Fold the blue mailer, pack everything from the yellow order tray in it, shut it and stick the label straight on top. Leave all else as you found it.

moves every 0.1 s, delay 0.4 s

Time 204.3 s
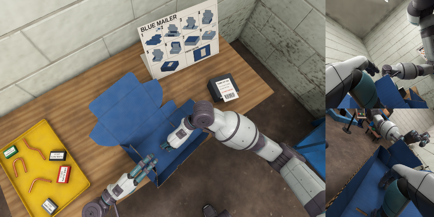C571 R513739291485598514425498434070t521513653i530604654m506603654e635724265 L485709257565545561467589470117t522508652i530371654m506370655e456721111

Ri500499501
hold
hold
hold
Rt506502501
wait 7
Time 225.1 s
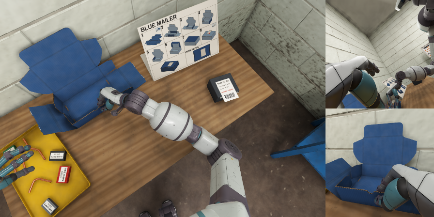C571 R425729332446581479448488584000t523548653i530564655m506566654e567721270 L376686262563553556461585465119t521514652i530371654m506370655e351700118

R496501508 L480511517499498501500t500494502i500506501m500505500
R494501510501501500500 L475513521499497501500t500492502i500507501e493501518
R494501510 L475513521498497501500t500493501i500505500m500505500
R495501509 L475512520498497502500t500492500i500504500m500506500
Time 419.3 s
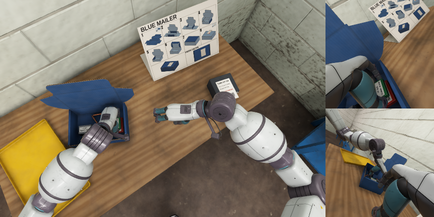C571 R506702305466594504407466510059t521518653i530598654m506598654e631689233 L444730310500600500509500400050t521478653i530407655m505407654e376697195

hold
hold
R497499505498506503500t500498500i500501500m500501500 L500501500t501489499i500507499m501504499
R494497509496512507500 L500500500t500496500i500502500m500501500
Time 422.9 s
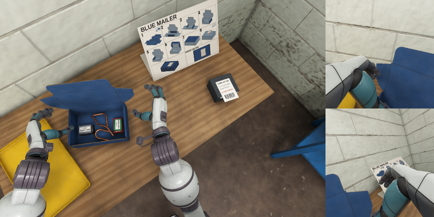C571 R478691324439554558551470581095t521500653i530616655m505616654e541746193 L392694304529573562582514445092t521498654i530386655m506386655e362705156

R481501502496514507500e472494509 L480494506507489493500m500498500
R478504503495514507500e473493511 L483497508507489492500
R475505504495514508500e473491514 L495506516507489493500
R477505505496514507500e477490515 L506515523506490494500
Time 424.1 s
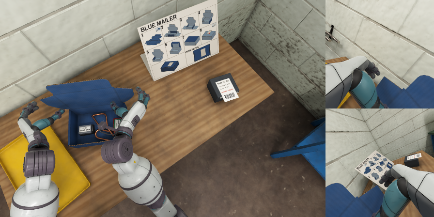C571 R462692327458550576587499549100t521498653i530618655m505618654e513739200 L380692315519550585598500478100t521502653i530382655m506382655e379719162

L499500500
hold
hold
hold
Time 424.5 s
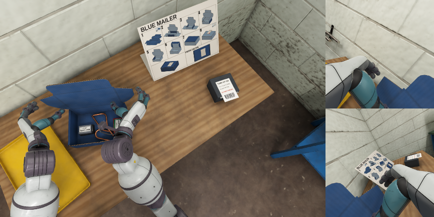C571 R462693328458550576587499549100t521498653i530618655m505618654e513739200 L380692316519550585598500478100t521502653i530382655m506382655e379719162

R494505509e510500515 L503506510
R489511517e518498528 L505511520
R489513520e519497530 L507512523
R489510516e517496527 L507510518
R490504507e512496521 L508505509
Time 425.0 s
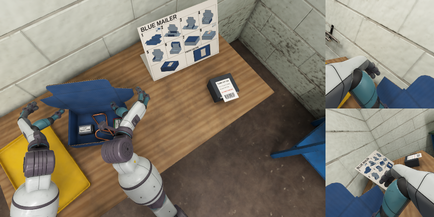C571 R462693328458550576587499549100t521498653i530618655m505618654e513739200 L380693316519550585598500478100t521502653i530382655m506382655e379719162

R490500499e507497514 L509500502
R494499495e508498509 L507499497
R498501494e510499507 L504500494
R500500493e511500506 L503500493i500501500
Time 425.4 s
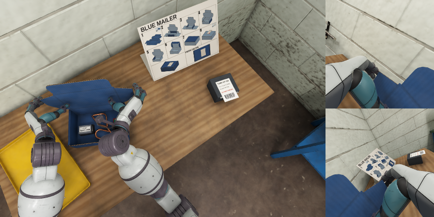C571 R457698335458550576587499549100t521498653i530618655m505618654e521738214 L383698325519550584598500478100t521502653i530382655m506382655e384720169

R500500492e511500506 L502500493i500502500
R500499492e511500506 L502500492i500503500
R500499492i500498500e511499506 L502500492
R500500492500499500500i500497501e512499507 L503500493500501500500i500503500
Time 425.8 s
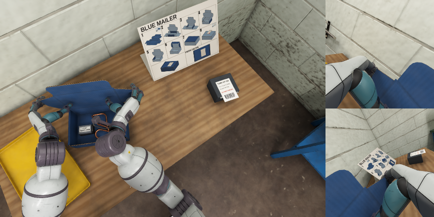C571 R455697334458550576587499549101t521498653i530619654m505618654e524737217 L385697323519550585598500478101t521502653i530380655m506382655e385721169

R500500493e512499507 L503500493
R500500493e511499507 L503501493500501500500i500503501
R499499492500498500500i500496501e511498508 L504500493m500502500
R499500492i500495501e513498507 L504500493500502500500i500504501
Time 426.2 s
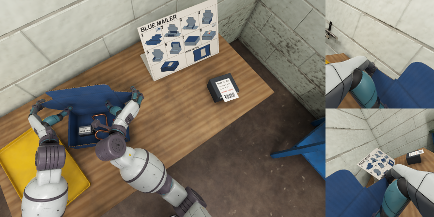C571 R455697330458550576587499549101t521498653i530620654m505618654e529737219 L386697320519550585598500478101t521502653i530381654m506381655e384721166

R499501492499498499500e513498508 L505500492500503500500
R498500492500497499500i500494501e512497508 L505500493500503500500i501506501
R497500493500497500500e511498507 L505501494500503500500
R497500496i500493501 L505500497i501507502
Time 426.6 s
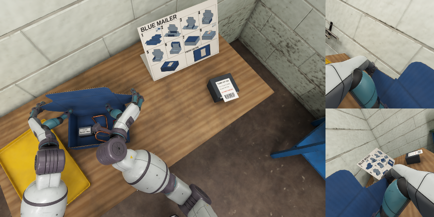C571 R455697327456550575586500551101t521497653i530621654m505618654e536737223 L386697317520550584597500477102t521502653i529379654m506381655e383722162

R497500498 L504500499
Li501508502m499502500
Ri500494501
Li500508501m500500499
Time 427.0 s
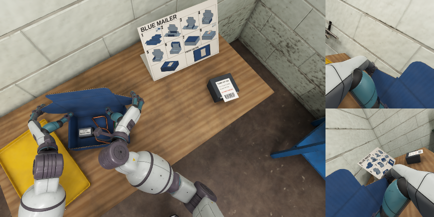C571 R455697324454550574585500553101t521497653i530620654m505618654e540736225 L387697314523550584597500474101t521502653i530380654m506381655e381722159

Li500508501
Li500508501m501499500
hold
hold
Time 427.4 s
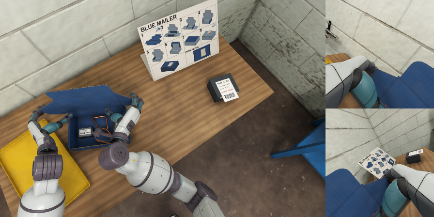C571 R455697323454550574585500553100t521497653i530618654m505618654e541736225 L387697313523550584596500474100t521502653i530380655m505383655e381722159

R499501496 L503501497499501501500
R499501492 L504501493
R499500490500499500500i500496501 L505501492500502500500
R498500491e503501498 L505501492
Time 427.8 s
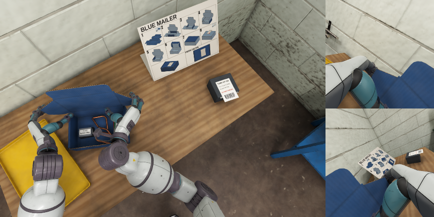C571 R455697323454550574585500553100t521497653i530618654m505618654e541736225 L387697313523550584596500474100t521502653i530382655m506382654e381722159

R498500491500499499500i500497501 L505501492500502501500
R499500491500498499500i500498501 L505500492500503501500i500504501
R499500491500497500500 L505500493500504500500i500502501
R498500491500495500500 L505499493500505500500
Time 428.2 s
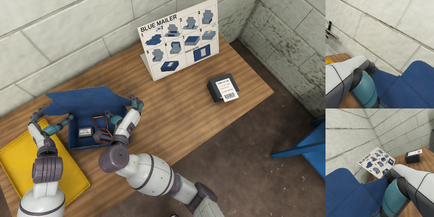C571 R455697321454550573584500554099t521497653i530616655m505618654e541737224 L388697311524550583596500472099t521502653i530383655m506382654e381722157

R497500491500494500500i501499500 L504500493500506500500i500501500
R497500492500494500500 L504500493500506500500e487492488
R497500492500494500500 L505500493500506500500i501501500
R498500492500494500500 L504500492500506500500
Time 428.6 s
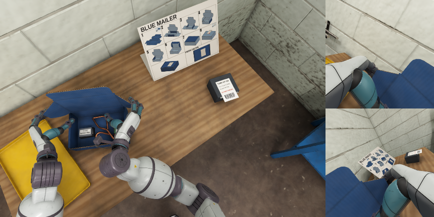C571 R455698317452550572583500556100t521497653i530617655m505618654e543737222 L390698308527550582595500469099t521502653i530385655m506382654e379722153

R498500492500494500500i500499500 L505500492500507500500i501501500
R498499492500493499500 L505500493500507500500
R497499492500492499500e514499502 L504500493500507500500i500500499
R497500492500493500500i500499500 L504500494500507500500
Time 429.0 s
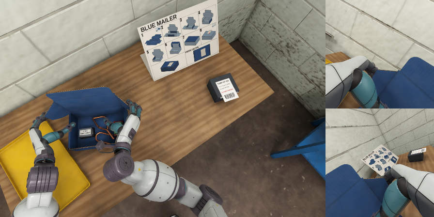C571 R453698313446550567578500563100t521497653i530617655m505618654e547738221 L392698304534550580592500461099t521502653i530384655m506382654e374719148

Ri500499500 L503500496500505500500m499500500
R498500498 Li500501501m499501500
R499500499500499500500
R499500500m501499501 Li500502501
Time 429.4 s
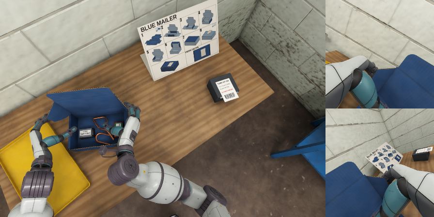C571 R452697309439550561571499571100t521497653i530618655m505619654e552738221 L394698301541550576588500452100t521502653i531383655m506381654e370716143

Ri500497500
Rm501498501 Li499503501
R499500497500498500500i500497501 L502500498500502500500m501502501
R499500494500497500500m500498500 L503500495500504500500
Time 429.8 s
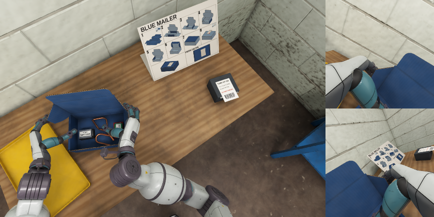C571 R452698308437550559568500573101t521497653i530619654m505619654e554738220 L395698300544550574586500449101t521502653i530381654m505381654e368714142

R499500492500497500500i500496501 L504501493500505500500m501502500
R499501491500496500500e509500499 L504501494500506500500i500504500
R498501492500495500500 L504501495500506500500
R497500494500494500500i500495501 L505500496500507500500
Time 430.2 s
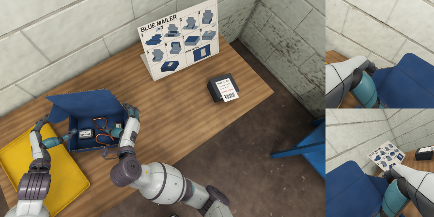C571 R451698307436550558567500574101t521497653i530619654m506619655e555738220 L395698300546550574585500447101t521502653i529381655m506381655e367713140

R496500494500493500500m500501500 L506500496500507500500i501504500m500499500
R495500494500493500500 L506500496500507499500
R494500495500493500500 L506500497500507500500
R494500496500493500500e511496505 L506499498500507500500
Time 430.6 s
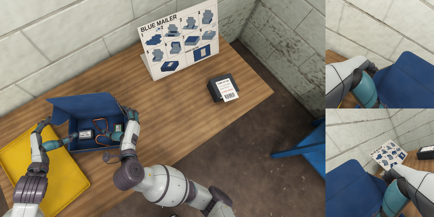C571 R451698304433550555563500577101t521497653i530619654m506618655e557738220 L397698297550550570581501442100t521502653i529381654m506383654e364711138

R496501498i501495500
R498500500500498501500 Li501503501
Li501503501
R499500499500499500500
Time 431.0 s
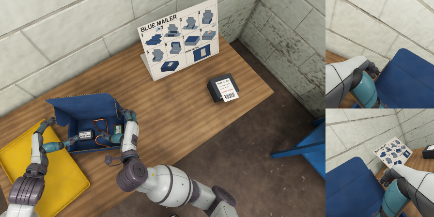C571 R449698301429551549556499583101t521497653i529619655m506618655e561737220 L400698295557550565575500434100t521502653i529382654m506382654e360706136

L501501499i501503501
R500503497i501496501 L501503496
R501506493 L501505493
R501507491 L502507492i500504501e498498491
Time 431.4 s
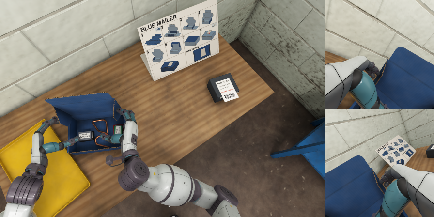C571 R448698301427550546553500585100t521497653i530618654m506618655e563737221 L401698295559550563573500431100t521502653i530382654m506382654e358705135

R500508491 L502507491
R500507492i500497501 L501508491
R501507491e505502495 L501508491
R501508492i499498501 L501508492
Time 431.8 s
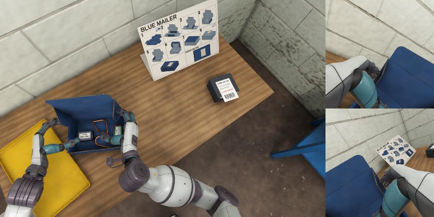C571 R448699299427550546553499585100t521497653i531617654m506618655e564737219 L401699293559550563573500431100t521502653i531382655m506382654e359705134

R501509493i499499500 L501509493i499501500
R501508493 L501508493
R501507493 L502508493
R500505495i500499500
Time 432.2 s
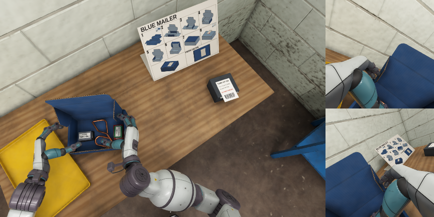C571 R448702295426550546552499585099t521497653i531616655m506618655e566739215 L401702289559550563573500431099t521502653i530384655m506382654e359705128

Ri500501500 L500502499i500500499
Ri500501500
hold
hold
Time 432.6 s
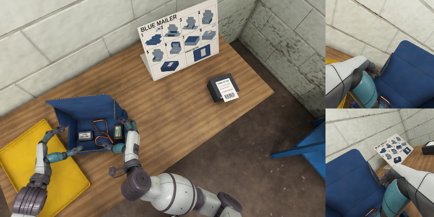C571 R449705292426550546552499585099t521497653i530617655m506618655e567739213 L402705286559550563573500431099t521502653i530383655m506382654e359705125

hold
R506498502500504500500 L493497501500497500500i500500501
R513495504500508500500i500501499e494502496 L486495502500494500500
R516494504500510500500 L483494503500493500500
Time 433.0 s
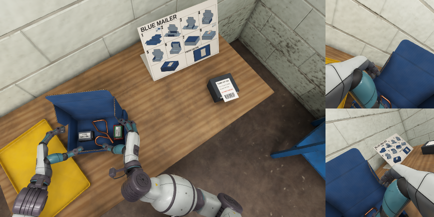C571 R449706292426550546552499585100t521497653i530617655m506618655e567740212 L402706286559550563573500431100t521502653i530382654m506382654e359706125

R516494505500510500500t500502500i501500500m500499500 L484494503500492500500t500499500m500501500
R514493508500510500500t500503501i500498501e489501500 L484494505500492500500t500498500i500502500
R511492511500509500500t500508501i500494501m500498500 L485494507500493500500t500493501i500504501m500503500
R509492514500508500500t500509501i500494501m500497500 L486493511500493500500t500493501i500505501
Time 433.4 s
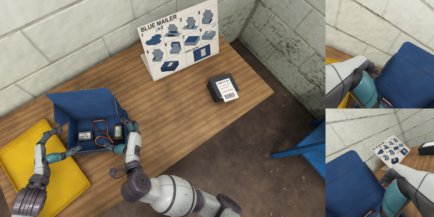C571 R453704293430550551559499581100t521497653i530618654m506618655e565740210 L398704287556550566576500436100t521502653i529381655m506382654e361707125

R509493515500508499500t500501500i500499500 L487492513500493500500t500501500i500499500m500501500e505506516
R509492515500508499500t500500499i500498499m500496499 L487490514500493501500t500500499i500500499m500503500
R509491514500507500500i500501500m500499500 L488490514500493500500i500502499m500505500
R505493514500505500500t501511500i500494500m500497500 L491493513500495500500t500498499i500507499
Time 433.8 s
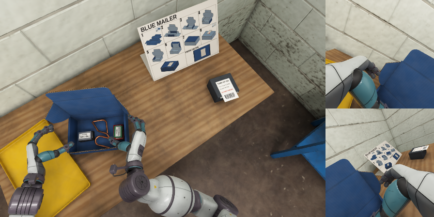C571 R458701296437550559568500573096t521501654i530616655m506617655e562741211 L391702289549550571582500443096t521500654i529383655m506383654e363709127

R501495513500503500500t500499500i500499500e493497510 L495494513500496501500t500496500i500504500m500506500
R499497513500502500500t500501500i500496500m500494500 L497497513t500495500i500505500m500505500
R498498513t500501500i500495500m500492500 L499499514t500493500i500506500m500506500
R496500512t500508500i500491500m500489500 L500499513500500500500t500492500i500509500m499505500
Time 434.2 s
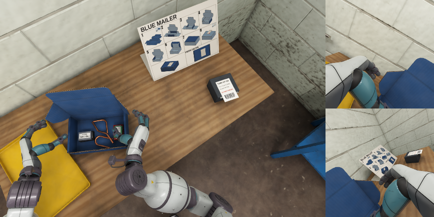C571 R463698304444550566576500565089t521504653i530613655m506614654e556740214 L385698296541550576588500452089t521497653i529387655m506388654e366712136

R496499512t500510500i500490500m500489500 L500498513t500490500i500510500m499506500
R496498512t500509500i500490500m500489500e498496509 L500498513t500489500i501511500m500508500
R497499511t500509500i500496500m500495500 L501499512t500490500i501505500m500505500
R499500507t500507500i500495500m500495500 L501500507t500497500i500505500m500505500
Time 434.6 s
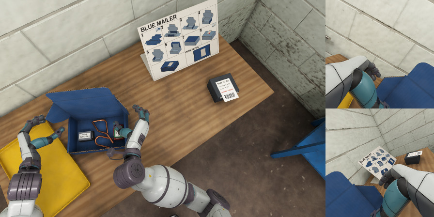C571 R462697309446550567578499563081t521507654i530608655m506608655e554739217 L384697301539550577589500455079t521492653i529392655m506393655e367713141

Rt500502500i500496500 Lt500498500m500505500
Ri500498500m500499500 Lt500499500i500503500m500502500
Rt500506499i500494499m500497499 Lt501488498i500508499m500504499
Rt500502500i500499500m499500500 Lt500499500i501500500m500502500
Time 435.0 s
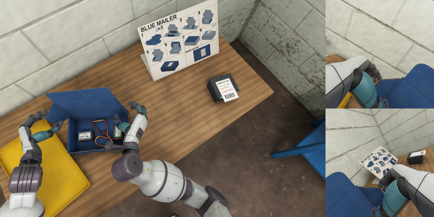C571 R461696314446550568578499563058t522518654i530597655m506596655e552738220 L384696306539550577589500455057t522480653i530404655m506402655e368713147

L500500501t500495500i500503500m500503500
R500500501t500501500i500498500m500498500 Lt499502501
R501499502500499500500t500505500i500494500m500495500 L500499500500499500500t500497500i500504500m500505500
R501498503500498500500 L499499500500498500500t500496500i500505500m500505500
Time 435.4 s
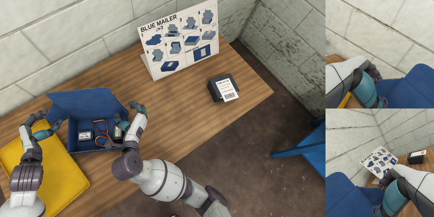C571 R461696314446550567578499563048t522523653i530592655m506593654e552738220 L384696307539550577589500455045t522474653i530410654m506406654e369714147

R501499503t500505500i500494500m500495500 Lm500505500e498499501
R501499503t500504500i500494500m500495500 L500499501t500496500i500504500m500505500
R500499503t500504500i500494500m500495500 L499499501t500497500i500505500m500505500
R500498503t500505500i500494500m500495500 Lt500497500m500505500
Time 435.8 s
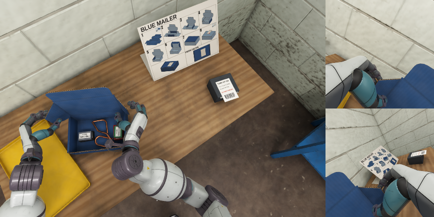C571 R461696315445550567577499564043t522526653i530588655m506590654e553738221 L384696307538550578590500456042t522473653i530412654m506410654e369714148

Rt499505500i500494500m500495500 L499500500t500496500i500505500m500505500
Rt499505500i500494500m500495500 Lt499496500i500505500m500505500
Rt500505500i500494500m500495500 Lt499496500i500505500m500505500
Rt500505500i500494500m500495500 Lt500496500i500505500m500505500
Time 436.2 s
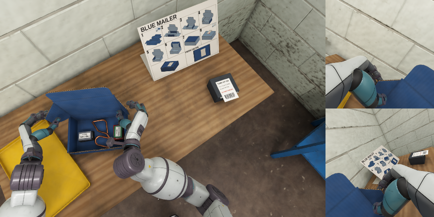C571 R461696316445550567577499564032t522530653i530582655m506584654e553738221 L384695307538550578590500456032t522469653i530417654m506416654e368713148

Rt500505500i500494500m500495500 Lt500496500i500505500m500505500
Rt500505500i500493500m500495500 Lt500496500i500505500m500505500
Rt500506500i500493500m500495500 Lt500496500i500505500m500505500
Rt500506500m500495500 Lt500496500i500505500m500505500
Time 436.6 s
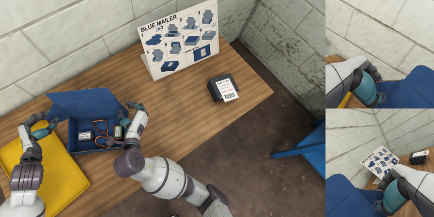C571 R461695317445550567577499564018t521537654i530574655m506578654e553737222 L383695307538550578590500456021t521464653i530424655m506422654e368713148

Rt500506500i500497499m500495500 Lt500496500i500505500m500505500
Rt500506500m500495500 Lt500495500i500506500m500505500
Rt500502499i500497499m500499500 Lt500495500i500504500m500505500
Rt501510496i500490497m500498498 Lt500495500
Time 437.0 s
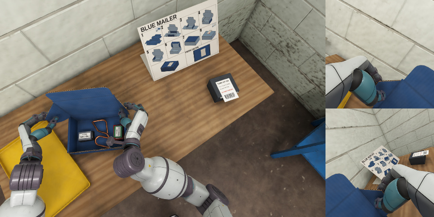C571 R461695317445550567577499564007t522542654i530567655m506572655e553737222 L383695307538550578590500456011t521460653i530429655m506428655e368713148

Rt502519493i499484494m500495497 Lt500496499i500504498m500501499
Rt503526490i499480492m501493496 Lt501487495i499511496m500504497
R500499499 L501500499t502478491i499516493m501507496
Ri499480492m501493497 Lt503475490i499517493m501508496
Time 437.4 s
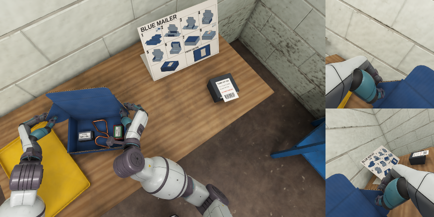C571 R461695316445550566577499564000t522546654i530567655m506568655e553737222 L383695307538550578590500456001t522455653i530434655m506433655e368713148

Rt502525490 Li499518492m501508496
Rm500494497
hold
Ri489481491 L502500501
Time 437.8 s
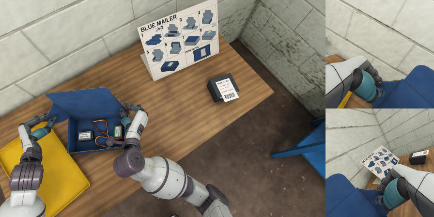C571 R461695316445550566577500564000t522548653i533564655m506567654e553738222 L383695307538550578590500456000t522453653i530436655m506435654e368713148

R496500498500501500500 L505500499500499500500
R493500495501503500500 L509500497500497500500
R491500493501504499500 L510500496500496500500
R490501494500504499500e486500500 L511500497500496500500
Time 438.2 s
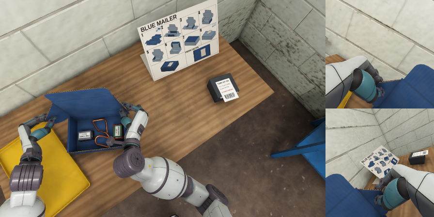C571 R461695316445550566577500564000t524547653i539563655m506566654e552738221 L383695307538550578590500456000t522453653i531436655m506435654e368714148

R489500495500504500500t503526490i494478490 L512500498500496500500
R489501495500505500500 L513501500500495500500m500505498
R488501495500505499500i495478490m500497499 L513501501500495501500
R488502496500504499500i500479491 L513501501500496500500
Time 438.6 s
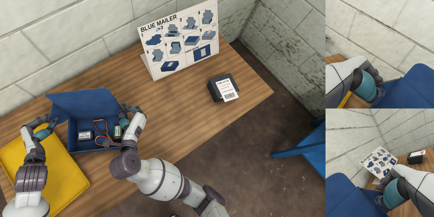C571 R460695315448550569579500561000t523547653i535565656m506566653e548738220 L386695306534550579592500460000t523453653i532435655m506436653e371716148

R487502497500504499500 L513501502500497500500
R488501498500503500500i496476489m500498499 L514501502500498500500
R490500498 L511501501500499500500
R493500499 L509501501
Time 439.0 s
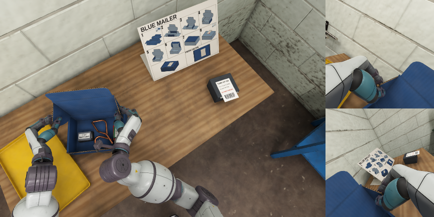C571 R456695313453550573584500554000t521547653i528566656m506564652e541738220 L389696305528550582595500468000t523454653i532434655m506437653e377721151

R494500499e501499504 Lt499475490m500504498
Rt499524490i495473489
hold
hold
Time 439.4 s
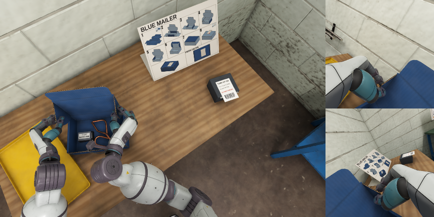C571 R453696313458550576588500548000t525549653i534569657m506565653e535738219 L391696305522550584597500475000t525454653i532432656m506437654e382724153

R496504497 L506503500
R496507495i500474489 L507505498e494497494
R496509494 L507506496t498475490i497522491
R496509494 L507507496
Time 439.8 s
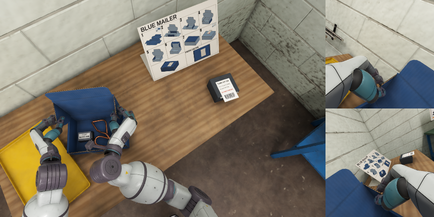C571 R453695313459549576588499548000t523549653i530570657m506566653e535738220 L392696305521550584597501475000t525454653i532432656m506437654e383724154

R497509494 L507508496
R497510494 L507509497
R497510495 L506509497
R496510495t502522491 L506509497
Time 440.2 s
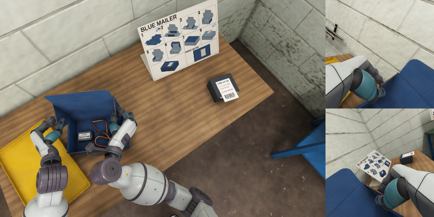C571 R453696311458548577588499548000t522549653i527570657m506567654e536738219 L392696303521549584597501475000t524454653i531432656m506437654e382724152

R496510495497498500500 L506509497
R496510495 L506510497
R496511495e504501497 L506510498
R496511495 L506511498
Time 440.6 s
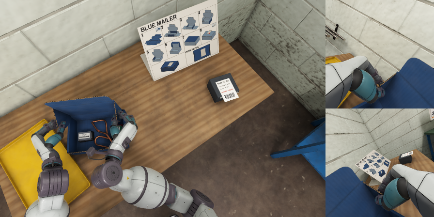C571 R453698308458548577587499548000t522550653i527570656m506567654e537739216 L393698301521548585597501475000t523453653i530431656m506436654e383725148

R497511496t501521491i502473489 L506511498
R497511496 L506512499t500477491i499524490
R497511497 L505512499
R497511497 L506511500
